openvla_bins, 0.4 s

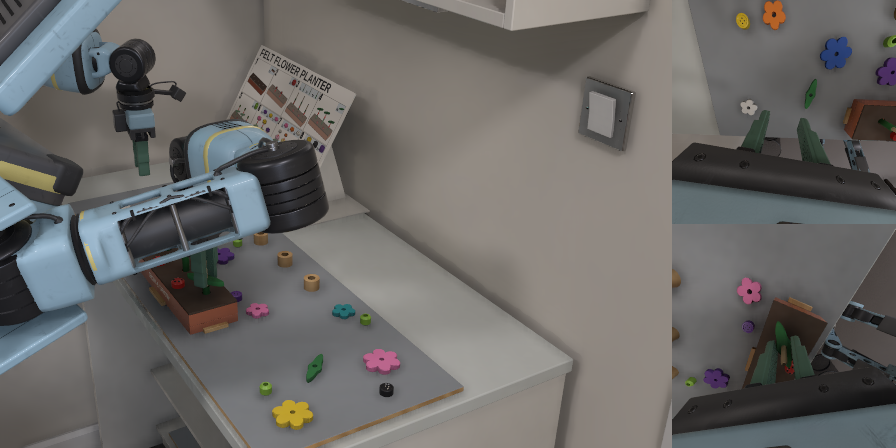R -212 84 1419, -2 90 44, -40 40 -82, 20. L -380 -116 1707, -1 90 44, 35 41 -84, 40. Base. Camera 784, 1 -90 -44

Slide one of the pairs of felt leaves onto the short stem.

128 133 130 128 128 128 36 128 128 128 128 128 128 92 128 128 128
